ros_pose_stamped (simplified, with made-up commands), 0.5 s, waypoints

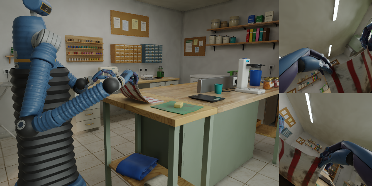R 401 -600 1064, 81 35 -46, 47 6 88, 0, tips 15 33 144, 27 43 142, 6 50 145, -10 39 136. L 401 -368 1065, 76 -58 -29, -28 10 -95, 0, tips 15 -37 143, 24 -50 143, 6 -51 143, -11 -46 137. Camera -318 -1562 1210, 61 77 -17, 78 -62 0
right_pose: {position: {x: 0.4006, y: -0.5999, z: 1.0641}, orientation: {x: 0.515, y: 0.682, z: 0.451, w: 0.256}}
right_gripper: {position: 0.0000}
right_thumb: {thumb_x: 0.0155, thumb_y: 0.0335, thumb_z: 0.1437}
right_index: {index_x: 0.0270, index_y: 0.0432, index_z: 0.1421}
right_middle: {middle_x: 0.0064, middle_y: 0.0499, middle_z: 0.1446}
right_ring: {ring_x: -0.0100, ring_y: 0.0385, ring_z: 0.1359}
left_pose: {position: {x: 0.4009, y: -0.3682, z: 1.0649}, orientation: {x: -0.389, y: 0.702, z: -0.545, w: 0.242}}
left_gripper: {position: 0.0000}
left_thumb: {thumb_x: 0.0152, thumb_y: -0.0369, thumb_z: 0.1432}
left_index: {index_x: 0.0239, index_y: -0.0498, index_z: 0.1429}
left_middle: {middle_x: 0.0056, middle_y: -0.0510, middle_z: 0.1430}
left_ring: {ring_x: -0.0106, ring_y: -0.0457, ring_z: 0.1375}

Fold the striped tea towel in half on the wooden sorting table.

right_pose: {position: {x: 0.3598, y: -0.6018, z: 1.1849}, orientation: {x: 0.543, y: 0.700, z: 0.418, w: 0.203}}
right_thumb: {thumb_x: 0.0175, thumb_y: 0.0628, thumb_z: 0.1389}
right_index: {index_x: 0.0192, index_y: 0.0301, index_z: 0.1343}
right_middle: {middle_x: 0.0054, middle_y: 0.0369, middle_z: 0.1378}
right_ring: {ring_x: -0.0105, ring_y: 0.0385, ring_z: 0.1357}
left_pose: {position: {x: 0.3610, y: -0.3708, z: 1.1860}, orientation: {x: -0.388, y: 0.702, z: -0.547, w: 0.241}}
left_gripper: {position: 0.0001}
left_thumb: {thumb_x: 0.0161, thumb_y: -0.0498, thumb_z: 0.1413}
left_index: {index_x: 0.0217, index_y: -0.0411, index_z: 0.1389}
left_middle: {middle_x: 0.0056, middle_y: -0.0449, middle_z: 0.1400}
left_ring: {ring_x: -0.0104, ring_y: -0.0440, ring_z: 0.1367}
